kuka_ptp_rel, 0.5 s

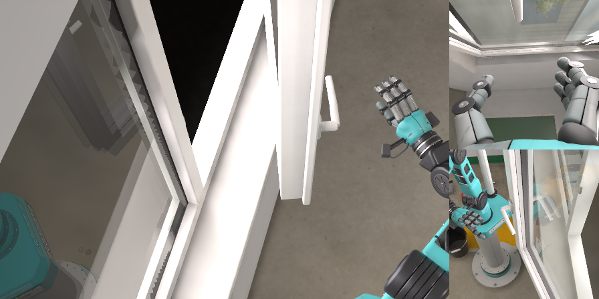R joints 70 0 108 -76 -5 -19, 411 -218 1424, 100 9 1, -1 1 100, 79, tips 0 -47 122, 19 47 124, 0 46 123, -19 47 123. Camera -104 330 2709, 41 -13 -90, -46 -88 -8

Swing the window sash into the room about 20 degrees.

PTP_REL {A1 0.27, A2 0.13, A3 -0.21, A4 -0.25, A5 0.10, A6 0.05}
GRIP(105.9)
SET_thumb({thumb_x 0.0, thumb_y -12.4, thumb_z 0.2})
SET_index({index_x 0.0, index_y 13.2, index_z 0.0})
SET_middle({middle_x 0.0, middle_y 11.9, middle_z 0.2})
SET_ring({ring_x 0.0, ring_y 12.0, ring_z 0.1})
